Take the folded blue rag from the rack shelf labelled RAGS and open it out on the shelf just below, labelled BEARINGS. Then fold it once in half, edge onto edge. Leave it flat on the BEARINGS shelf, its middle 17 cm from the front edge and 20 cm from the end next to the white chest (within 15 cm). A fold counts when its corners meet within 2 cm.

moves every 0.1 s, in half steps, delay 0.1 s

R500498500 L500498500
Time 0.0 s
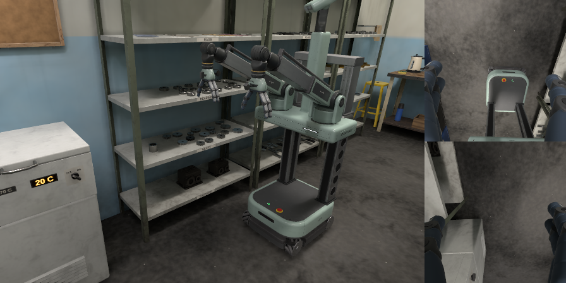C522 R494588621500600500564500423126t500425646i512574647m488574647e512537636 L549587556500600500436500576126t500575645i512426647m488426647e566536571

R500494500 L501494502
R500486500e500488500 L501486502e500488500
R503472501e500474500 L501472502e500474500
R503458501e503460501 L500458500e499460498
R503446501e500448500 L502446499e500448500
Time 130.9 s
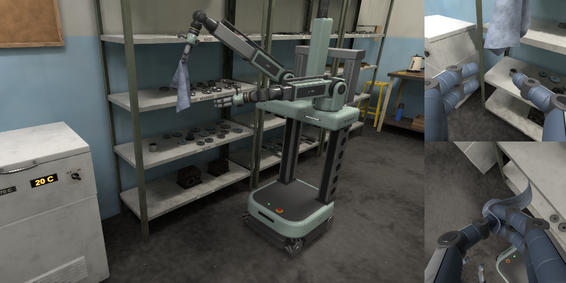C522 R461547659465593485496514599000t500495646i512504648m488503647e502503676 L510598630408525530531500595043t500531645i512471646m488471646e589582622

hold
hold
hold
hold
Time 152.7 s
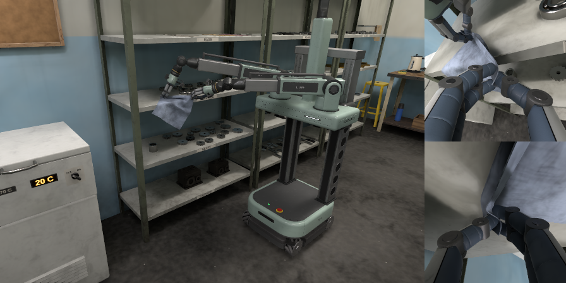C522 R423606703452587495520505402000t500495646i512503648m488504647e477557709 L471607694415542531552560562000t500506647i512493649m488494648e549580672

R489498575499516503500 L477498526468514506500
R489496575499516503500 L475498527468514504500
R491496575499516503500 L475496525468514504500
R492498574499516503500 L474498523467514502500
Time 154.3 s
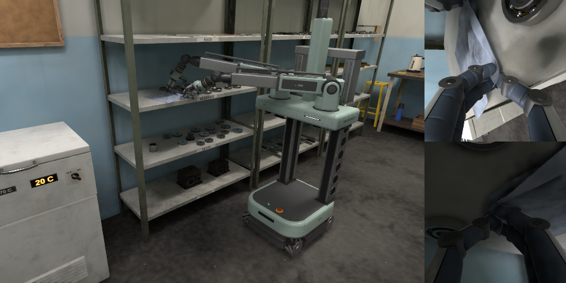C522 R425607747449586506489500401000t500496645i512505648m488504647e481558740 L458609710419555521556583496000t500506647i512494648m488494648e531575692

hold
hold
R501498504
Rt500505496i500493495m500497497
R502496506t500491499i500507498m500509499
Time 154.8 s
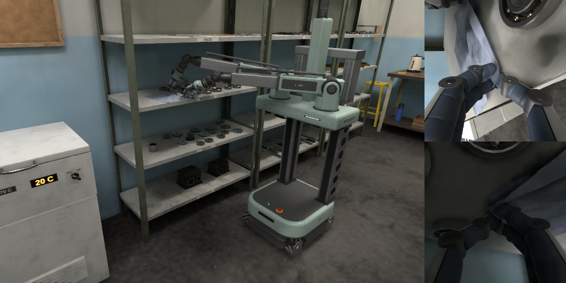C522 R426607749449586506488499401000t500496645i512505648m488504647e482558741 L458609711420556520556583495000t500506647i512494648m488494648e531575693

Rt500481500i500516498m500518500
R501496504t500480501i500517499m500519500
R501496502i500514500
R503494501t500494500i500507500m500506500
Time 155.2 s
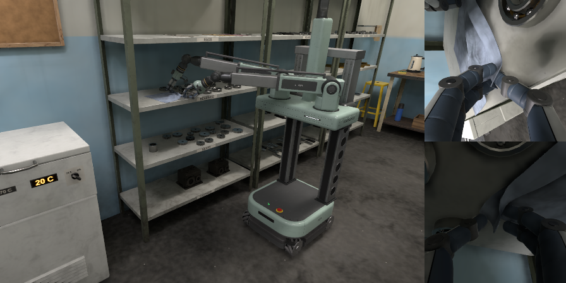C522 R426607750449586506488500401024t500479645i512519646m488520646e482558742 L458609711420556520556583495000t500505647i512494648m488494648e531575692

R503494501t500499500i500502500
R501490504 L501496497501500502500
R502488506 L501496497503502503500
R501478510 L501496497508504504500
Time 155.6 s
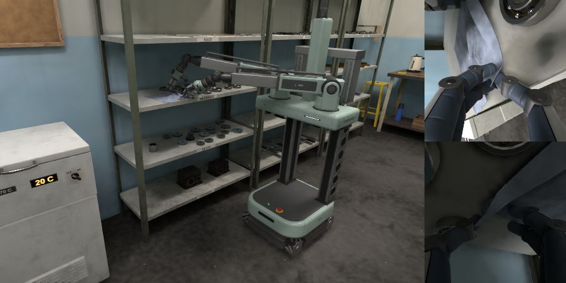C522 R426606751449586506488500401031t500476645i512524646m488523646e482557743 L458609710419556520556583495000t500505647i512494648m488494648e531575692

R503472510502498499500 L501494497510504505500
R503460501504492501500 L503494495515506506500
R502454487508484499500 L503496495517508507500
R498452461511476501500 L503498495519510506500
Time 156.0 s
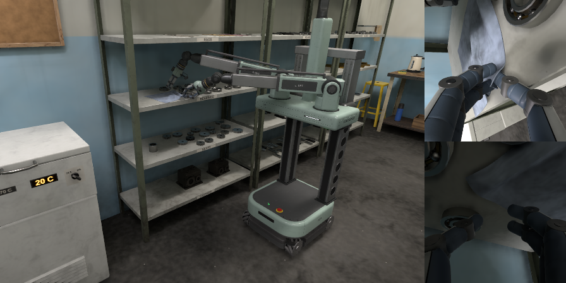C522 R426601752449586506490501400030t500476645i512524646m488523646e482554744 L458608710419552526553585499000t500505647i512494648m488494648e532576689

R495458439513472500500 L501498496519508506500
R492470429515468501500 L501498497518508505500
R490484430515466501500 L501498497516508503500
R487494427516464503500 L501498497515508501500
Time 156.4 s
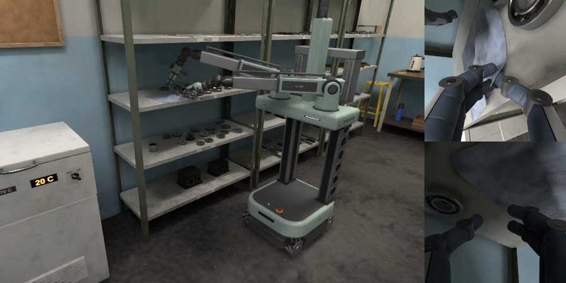C522 R425595742448585504508509401030t500476645i512524646m488523646e482548738 L458608710418545536551586506000t500505647i512494648m488494648e533579684

R485498423516462503500 L501498496513506502500
R485502415518460505500 L501498497515506501500
R484504411518460505500 L501498497514506504500
R484506411518460505500 L501500497514506504500
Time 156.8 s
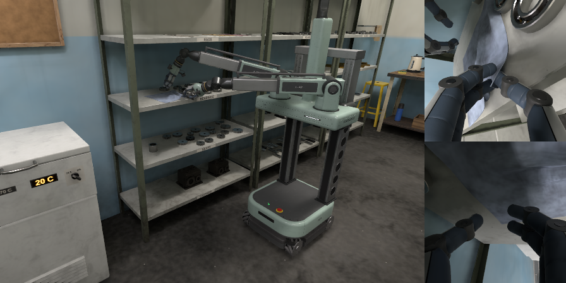C522 R422595728446584500530520407030t500476645i512524646m488523646e480548728 L458608710420541543550586512000t500505647i512494648m488494648e532582680

R483506415518460505500 L501500496513506502500
R484508425516462503500 L501498496513506502500
R487510435514468504500 L501498497511506503500t500488494i500510495m500510495
R490518442509478501500 L502498499509504501500t500491496i500508496m500508497
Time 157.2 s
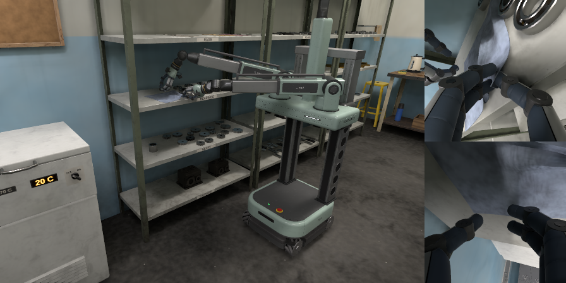C522 R419597714444583496551530419030t500476645i512524646m488523646e478550718 L458608710421536549549585517000t500505647i512494648m488494648e531584677

R493526452
R496538463
R498542473 L499498498
R499532485
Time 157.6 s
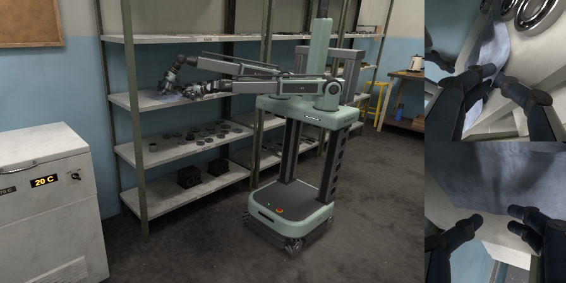C522 R417602706444583495556533424030t500476645i512524646m488523646e476554711 L458608710421535551550585519000t500505646i512493648m488494648e531585676

hold
Lt500490495i500509496m500509496
Lt500489494i500510495m500510495
Lt500488494i500511495m500511495
hold
Lt500487494i500512495
R502498499 Lt500486494m500512495
R502502499
R502504499 Lt500486493
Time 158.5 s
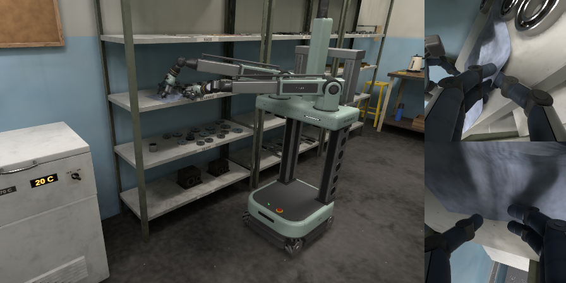C522 R417605705444583494556533424030t500476645i512524646m488523646e476558710 L458608710421535551550585519000t500505646i512494648m488494648e531585676

R501506497 Li500513494
R501506497 Lt500486493
R501506497 Lt500485493
R502508499 Lm500513494
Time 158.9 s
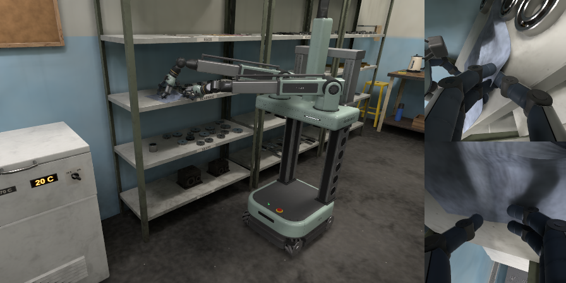C522 R417606705444583494556533424030t500476645i512522646m488523646e476559710 L458608710421535551549585519000t500505646i512493648m488494648e531585676

R500498500i500502501 Lt500490495i500510496m500509496
R500496500i500503502 Lt500491496i500509496
Ri500504502
hold
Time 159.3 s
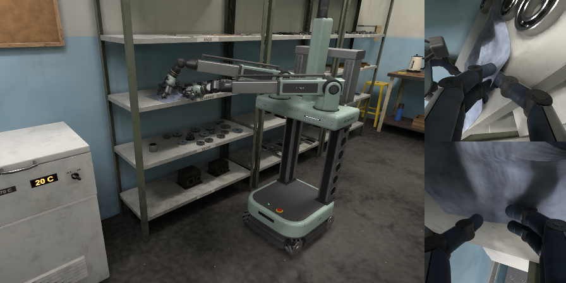C522 R417606705444583494556533424029t500476645i512521646m488523646e476559710 L458608710421535551549585519000t500505646i512493648m488493648e531585676

Ri500503501
Ri500504501
R499498496501500502500
R492500490499500504500
R485500486498500507500 Lt500490495
R479500482499498509500
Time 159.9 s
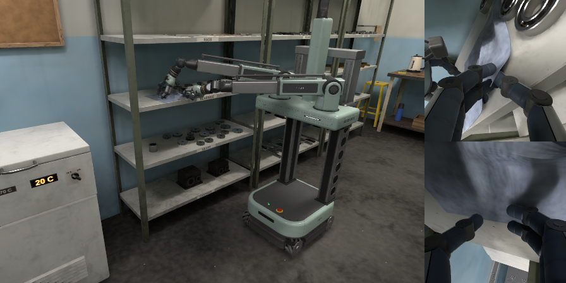C522 R417606704444582494556533424030t500476645i512522646m488523646e476559710 L458608710421535551549585519000t500505646i512493648m488493648e531585676

R477500480499498509500 Lt500491496i500508496m500508497
R477500480499498509500i500504501
R477500480499498509500
R477500480499498509500
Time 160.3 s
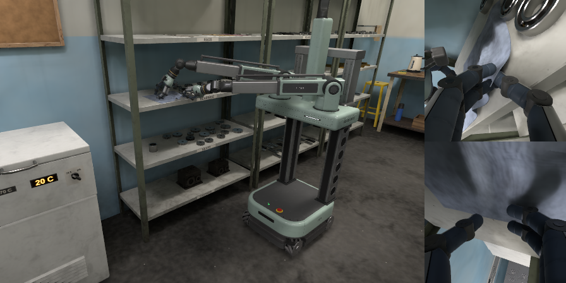C522 R413606701440579493555535424030t500476645i512522646m488523646e474561708 L458608710421535551549585519000t500505646i512493648m488493648e531585676

R477500480499498509500 Li500509496m500509496
R477500482499498509500 Lt500490495
R477500482499498509500
R477500482499498509500
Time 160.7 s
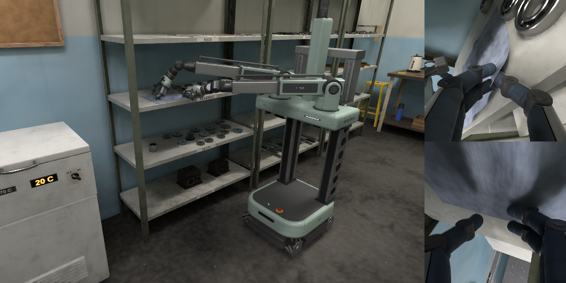C522 R409606698436576492554537424030t500476645i512523646m488523646e473562706 L458608710421535551549585519000t500505646i512493648m488494648e531585676

R479500482499498509500i500504502
hold
hold
Li500510496
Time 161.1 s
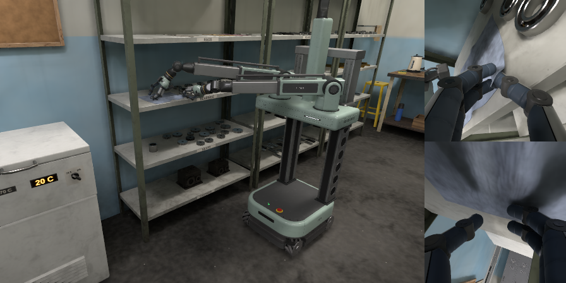C522 R405606696433573490553539425030t500476645i512523647m488523646e471563704 L458608710421535551549585519000t500505646i512493648m488494648e531585676

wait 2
R500480500i500505501 Lt500489495m500510496
R499460504500502500500
R501450516496508499500i500502500 L503498497496498501500
R507458527490518495500i500498499 L504498494490496503500t500488494i500511495m500511495
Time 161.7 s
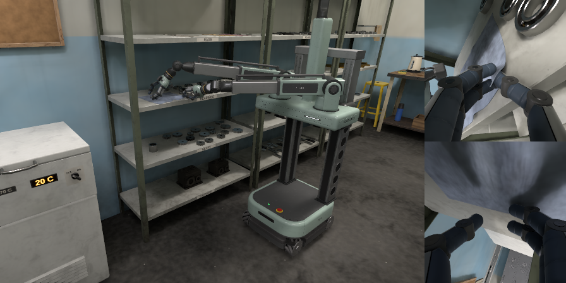C522 R405603696432573490553539425032t500476645i512526648m488523646e471561704 L458608710421535551550585519000t500505646i512493648m488494648e531585676

R508472537485526492500i500497499 L506498492487494504500t500487494
R509480541480532490500i500497499 L508500491483494506500
R510484545478536490500 L510500491482494504500t500491496i500509496m500508497
R511486547477538488500 L510498491480494504500i500508496
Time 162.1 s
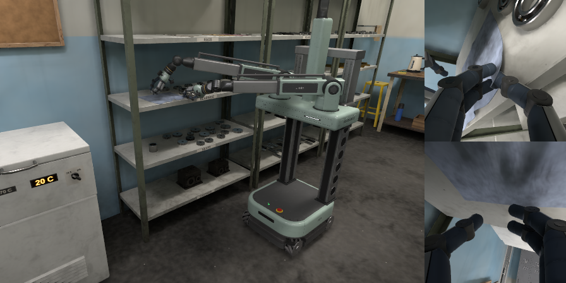C522 R406598702434575493543530415031t500476645i512524647m488523646e471556708 L458608709419537546547587514000t500505646i512493648m488494648e533584677

R512484544478538490500 L510498491480492502500
R512484544478538490500 L510498491480492502500
R514482544477536493500 L509498489481490500500
R516482543477536495500 L511498488481490500500i500508497
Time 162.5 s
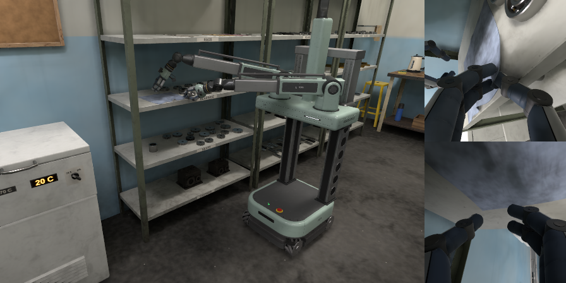C522 R408596710438578497524515404030t500476645i512523647m488523646e471552713 L460608707417540538545589505000t500505646i512493648m488493648e536583680

R517480541477538495500 L511498488479490499500
R517480541477538495500 L511498490479490499500t500492496
R518482536476538497500 L510498491480490498500t500498498i500502498m500502498
R519484534476536497500 L508498491485492499500t500510499i500492499m500491499
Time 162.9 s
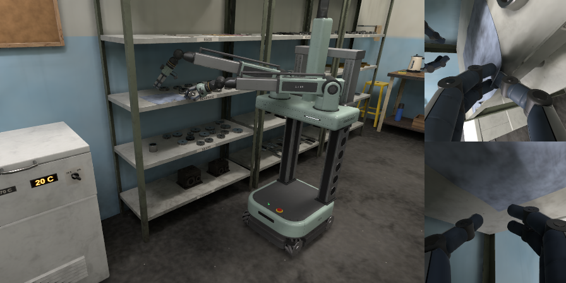C522 R411593718440580500501500400030t500476645i512523647m488523646e472549718 L461609705415545528546589496000t500505646i512493648m488494648e538581683

R520486529475536500500 L506496494t500517499i500484499m500484499
R519488525475536500500 Lt500518500i500483500m500483500
R518492522473536502500 L505498496t500515500i500488500m500489500
R517494520475536502500 L503498497i500495500
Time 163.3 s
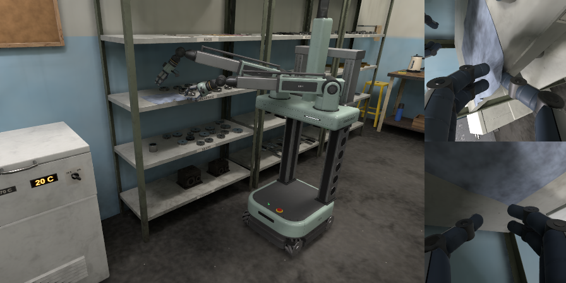C522 R414591724441581500479485403030t500476645i512523647m488523646e474547723 L462608704414547522546588492018t500517645i512482647m488482647e539579685

R519492519476536504500 Lt500502500
R519492519475536502500 L504496499
R519492521473536502500 L504496499
R519492521473536502500 L504496499
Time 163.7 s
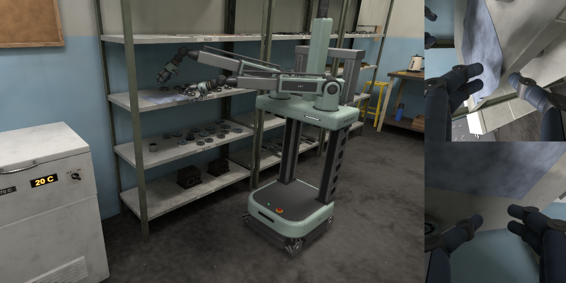C522 R417590727440580501459470414030t500476645i512523647m488523646e478546726 L463608704414547522546588492031t500525645i512477647m488477647e540579685

R521492518473536502500 L506496498
R520492517475536502500 L508498498
R521494518476536504500 L513498496501500502500
R521494520474536504500 L519500494501500504500
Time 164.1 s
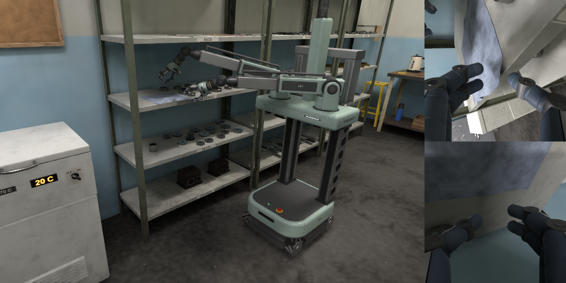C522 R420589731439579502442457431030t500476645i512523647m488523646e482546729 L463608704414547522546588492031t500525645i512477647m488477647e540579685

R523496520474534504500 L529502493502500508500
R525496519472534505500 L533504491502500508500
R525498517472534505500 L537506492501500508500
R525498517474532504500 L535506493501500508500
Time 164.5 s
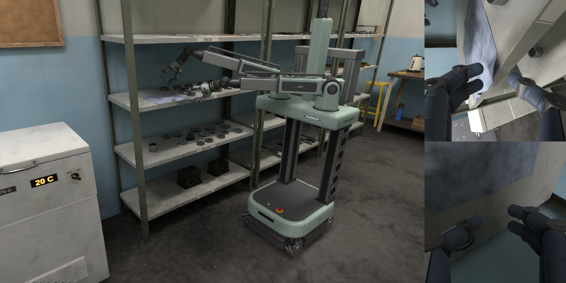C522 R424589735438578502430446453030t500476645i512523647m488523646e486547732 L467609703413544522543590493031t500525645i512477647m488477647e545581684

R516498512482522504500 L525504494
hold
hold
R501498497
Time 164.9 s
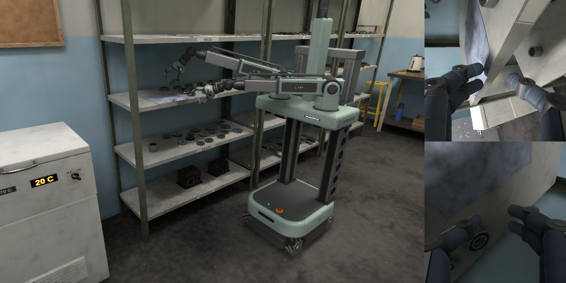C522 R427589737436577502426439471030t500476645i512523647m488523646e490547734 L472610702411541522540591493031t500525645i512477647m488477647e551584683

L502498499
hold
hold
R501496497
R501496496
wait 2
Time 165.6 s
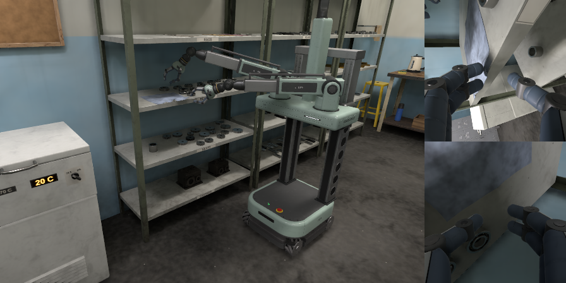C522 R427588737436577502426439471030t500476645i512523647m488523646e490547734 L472610702411541522540591493031t500525645i512477647m488477647e551584683

hold
L490494501499496498500
L478492505498494494500
L471490509496494493500
L471490507496494493500t500495500i500506500m500505500
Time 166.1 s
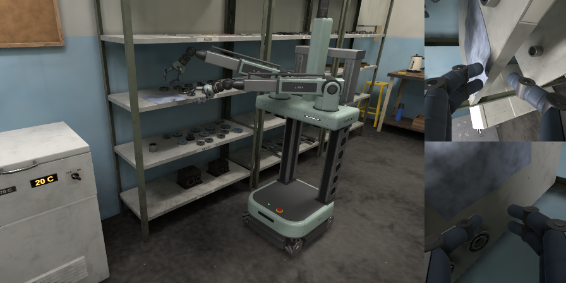C522 R427588737436577502426439471030t500476645i512523647m488523646e490547733 L470609702412542520541591493031t500525645i512477647m488477647e549583684

L473490507496492493500
L475490506496492495500i500506500m500505500
L478490505t500495500m500505500
L482492504499496498500t500497499i500503499m500502499
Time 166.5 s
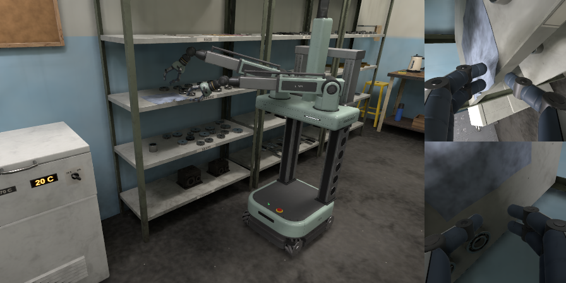C522 R427588737436577502426439471030t500476645i512523647m488523646e490547733 L465608704413546515546589493022t500520645i512482647m488481647e543580688

L486492502500494500500t500497500i500501500m500502500
L486492502500494500500t500496499i500505499m500503499
L485492501500494500500t500501501i500501500m500499501
L484492503501496502500t500495499i500504499m500503500
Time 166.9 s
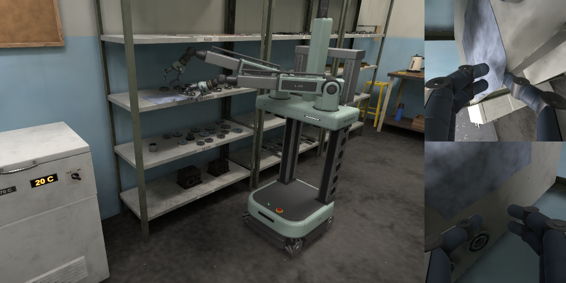C522 R427588737436577502426439471030t500476645i512523647m488523646e490547733 L462607704413547512547588494016t500518645i512485647m488484646e540578691

L488496502t500499500i500498500m500500501
hold
Lm500499500
L501498497
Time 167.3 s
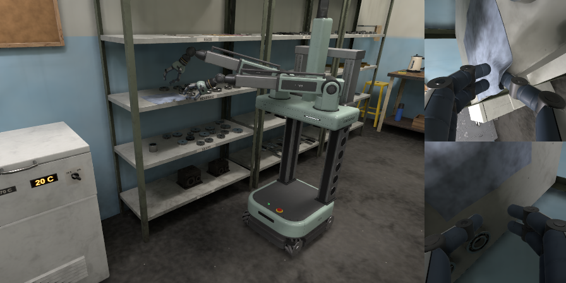C522 R427589737436577502426439471030t500476645i512523647m488523646e490547733 L460607705412547511546588495013t500515645i512486646m488485647e538578692

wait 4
L501496496
hold
hold
hold
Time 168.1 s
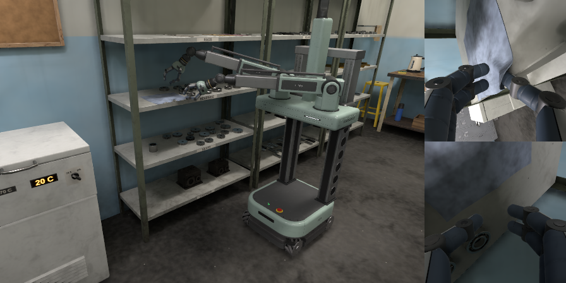C522 R427588737436577502426439471030t500476645i512523647m488523646e490547733 L460607705412546511546589495015t500516645i512484646m488484647e538578692

L500498500
L499498503t500496500i500505500m500505500
hold
Lt500496500m500505500
Lt500496500i500505500m500505500
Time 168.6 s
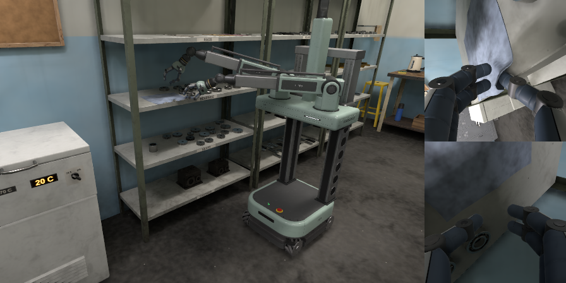C522 R427588737436577502426439471030t500476645i512523647m488523646e490547733 L460607705412546511546589495008t500513645i512488647m488488647e538578692

Lt500496500i500505500m500505500
Lt500496500i500505500m500505500
Lt500496500i500505500m500505500
Lt500496500i500505500m500505500
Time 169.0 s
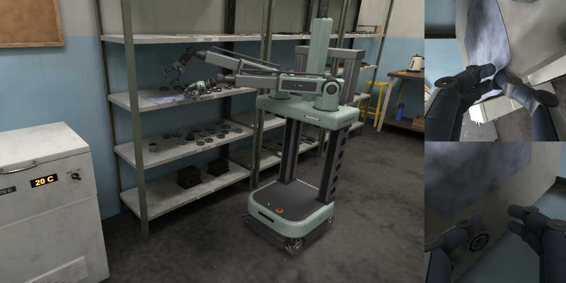C522 R427588737436577502426439471030t500476645i512523647m488523646e490547733 L460607705412546511546589495000t500509645i512493647m488493647e538578692

Lt500496500i500505500m500506500
Lt500495500i500506500
Lt500496498i500504498m500504498
Lt500490496i500509496m500509496
Lt500484493i500513494m500513494
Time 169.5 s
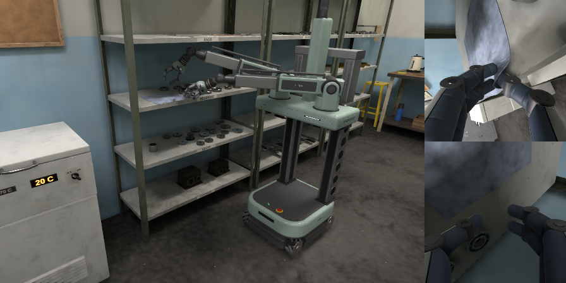C522 R427588737436577502426439471030t500476645i512523647m488523646e490547733 L460607705412546511546589495000t500508646i512495648m488495648e538578692

Lt500483492i500514494m500514494
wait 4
R515494506486506502500 L498478494
R525494513472510505500 L495458491501500504500
R535492518462514506500 L494440487
R535492518460514507500 L493436485500502506500
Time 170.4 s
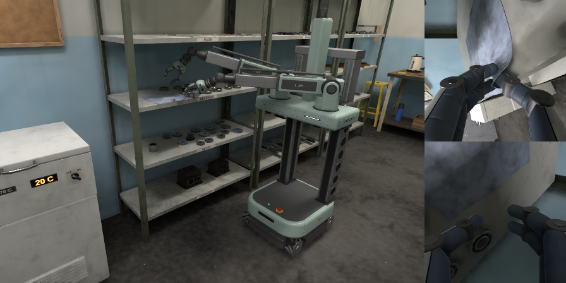C522 R428588738435576499426436478030t500476645i512523647m488523646e492548736 L459604705412546511546589495000t500508646i512496648m488495648e537576692

R537492515461516509500 L493436485500502506500
R536492514461514509500 L493436483500502506500
R539494510460514507500 L493434485500502506500
R540494508459512503500 L493432483500502506500
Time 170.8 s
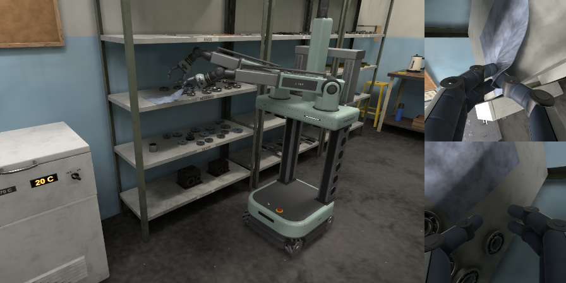C522 R434587741431571487428430501030t500476645i512523647m488523646e501550744 L457593702410543512543590495000t500508646i512496648m488495648e537568689

R541494503458508499500 L492432482502500508500
R542492499459504497500 L491432480502500508500
R543492497459504497500 L491430480502500508500
R542492495458504495500 L491430480501500508500
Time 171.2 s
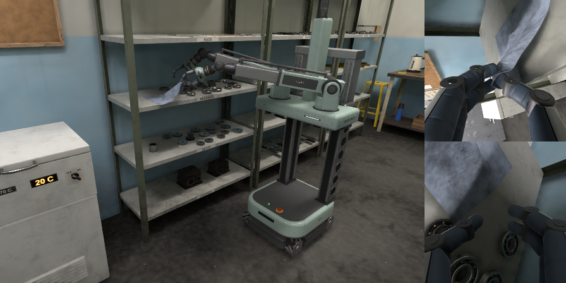C522 R441586742429565473429433523030t500476645i512523647m488523646e508552751 L456581700409539513539592495000t500508646i512496648m488495648e536560687

R544494492456502495500 L491428480501500508500
R543494490456502495500 L491430480501500508500
R542496486458502493500 L491430480501500508500
R539496485459502490500 L491434480502500508500
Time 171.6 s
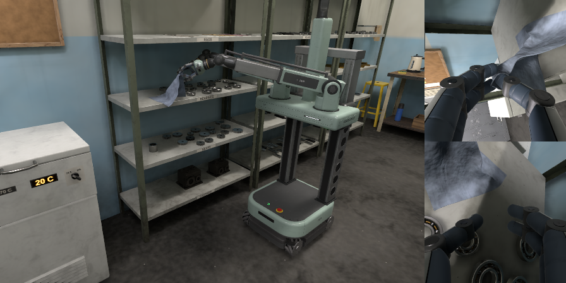C522 R448586741430559460428442538030t500476645i512523647m488523646e515555758 L454570697407536513535593495000t500508646i512496648m488495648e535552684

R536496482462498485500 L491436480502500506500
R534496483463496483500 L491440480500500506500
R531496479462496481500 L494442481500500506500
R531496477462496479500 L494442481501500508500
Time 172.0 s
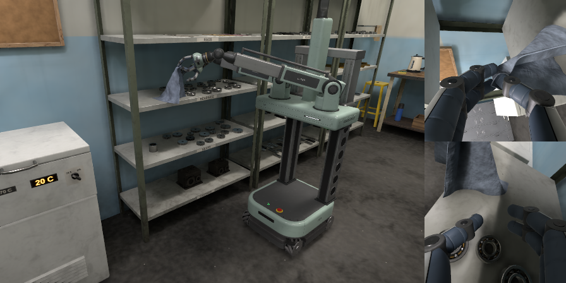C522 R456585737435552445425460552030t500476645i512523647m488523646e518558762 L452558693406531513531595496000t500508646i512496648m488495648e534544681

R531496477462496479500 L494444481502500508500
R530496476462496479500 L494444481502500508500
R530496476462496481500 L494444481502500506500
R528498476465496482500 L494448483500500506500
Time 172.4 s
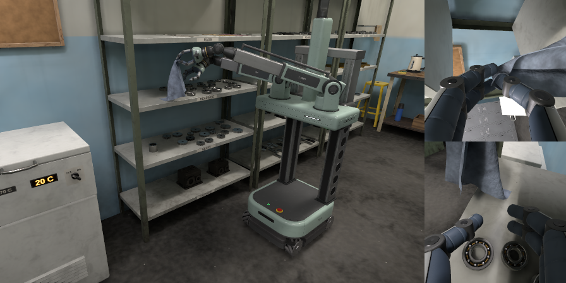C522 R461585733442545432420484557030t500476645i512523647m488523646e519561765 L451548690405527513527596497000t500508646i512496648m488495648e533538679

R520498483477496487500 L496462489
hold
hold
L501498497
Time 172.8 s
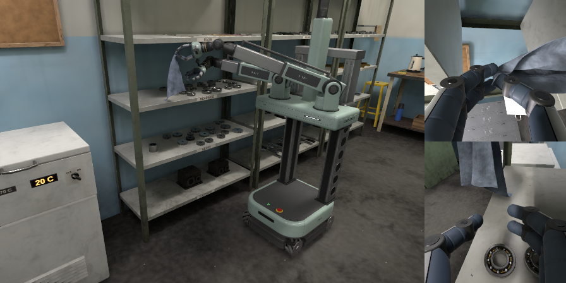C522 R465584730447538424418500557030t500476645i512523647m488523646e520564766 L450541688404525513524597496000t500508646i512496648m488495648e532533677

R501498497500500500500
hold
hold
hold
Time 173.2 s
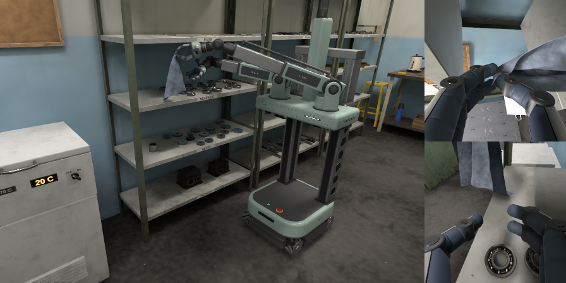C522 R465584730447538424418500557030t500476645i512523647m488523646e519564766 L450541688404525513524597496000t500508646i512496648m488495648e532533677

hold
hold
hold
hold
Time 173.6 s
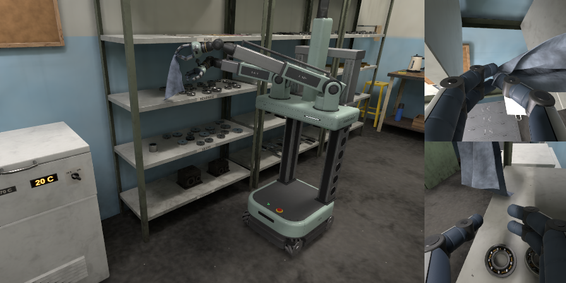C522 R465584730447538424418500557030t500476645i512523647m488523646e519564766 L450541688404525513524597496000t500508646i512496648m488495648e532533677

hold
hold
hold
hold
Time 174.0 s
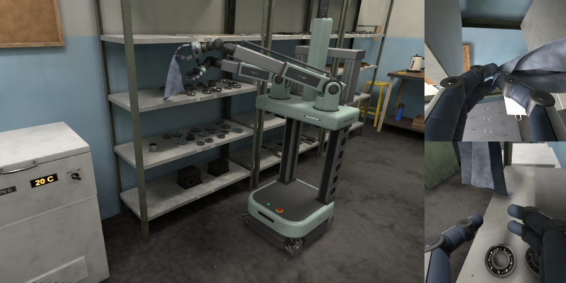C522 R465584730447538424418500557030t500476645i512523647m488523646e519564766 L450541688404525513524597496000t500508646i512496648m488495648e532533677

hold
hold
hold
hold
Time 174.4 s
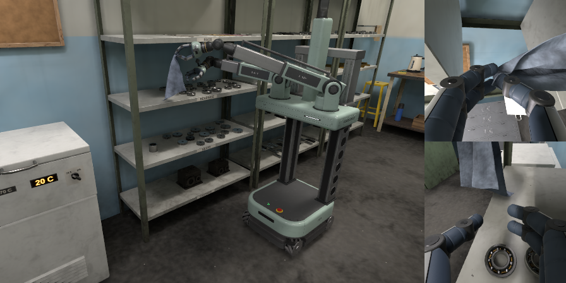C522 R465584730447538424418500557030t500476645i512523647m488523646e519564766 L450541688404525513524597496000t500508646i512496648m488495648e532533677

hold
hold
hold
hold
